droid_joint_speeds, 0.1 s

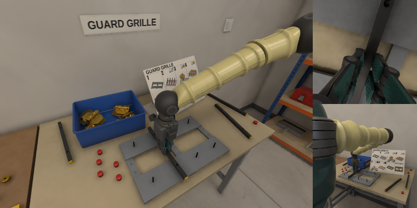R joints 87 -9 65 84 89 65 -103, 585 327 49, 0 0 -100, 30 -96 0, 15. Torso joints 757. Base. Camera 214 452 555, 79 -19 -58, -22 -98 1

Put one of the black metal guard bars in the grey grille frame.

[-0.03, -0.01, -0.03, -0.02, -0.03, -0.03, 0.01, 1.00, 0.000, 0.000, 0.000, 0.00]
